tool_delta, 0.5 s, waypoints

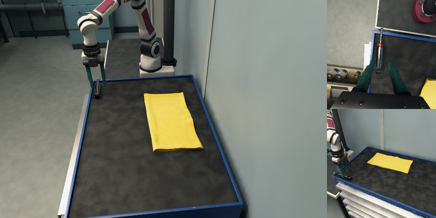R -274 580 937, 0 100 0, 99 0 16, 40. Camera 1585, 0 61 80, 100 0 0

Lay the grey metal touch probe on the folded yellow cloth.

R500500513500500500500
